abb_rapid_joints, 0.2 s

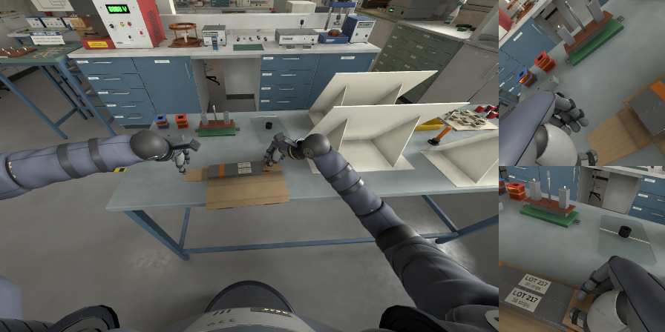R joints 37 28 -36 105 43 -71 47, 567 -66 41, -5 48 -88, 99 11 0, 3, tips 15 34 123, 16 60 125, 6 44 68, -10 40 61, -21 40 55. L joints 86 58 -97 117 -132 69 -105, 536 238 54, 0 0 -100, -99 -11 0, 34, tips 15 -22 125, 21 -71 126, 4 -71 126, -13 -72 122, -27 -74 110. Torso joints 670. Base. Head 0 49. Camera 128 0 519, 66 0 -75, 0 -100 0
T_ROB_R: MoveAbsJ [36.7,28.2,-36.1,105.2,43.1,-70.6,47.1], vmax, fine, tool0;
T_ROB_R: g_MoveTo 3.0;
T_ROB_R: Set_thumb [15.3,33.8,123.2];
T_ROB_R: Set_index [15.6,60.1,124.7];
T_ROB_R: Set_middle [6.4,43.7,67.6];
T_ROB_R: Set_ring [-9.8,40.2,60.5];
T_ROB_R: Set_little [-21.5,40.1,54.5];
T_ROB_L: MoveAbsJ [86.1,58.5,-96.9,117.5,-132.4,69.2,-104.8], vmax, fine, tool0;
T_ROB_L: g_MoveTo 33.7;
T_ROB_L: Set_thumb [14.9,-22.2,124.6];
T_ROB_L: Set_index [20.9,-71.0,125.6];
T_ROB_L: Set_middle [3.6,-70.8,125.6];
T_ROB_L: Set_ring [-12.8,-72.3,121.8];
T_ROB_L: Set_little [-27.2,-73.9,109.6];
Set_torso [670.0];
Set_base [0.0,0.0,0.0];
Set_head [0.0,48.7];

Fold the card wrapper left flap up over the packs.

T_ROB_R: MoveAbsJ [36.0,28.1,-35.8,105.0,43.2,-69.4,47.0], vmax, fine, tool0;
T_ROB_R: g_MoveTo 11.6;
T_ROB_R: Set_thumb [14.8,26.4,124.8];
T_ROB_R: Set_index [14.6,62.8,125.4];
T_ROB_R: Set_middle [6.3,43.8,70.8];
T_ROB_R: Set_ring [-9.6,39.9,63.6];
T_ROB_R: Set_little [-21.3,39.7,57.2];
T_ROB_L: Set_thumb [14.6,-21.9,124.6];
T_ROB_L: Set_index [20.9,-71.2,125.7];
T_ROB_L: Set_middle [4.0,-70.6,125.2];
T_ROB_L: Set_ring [-12.7,-72.1,121.8];
T_ROB_L: Set_little [-27.1,-73.8,109.6];
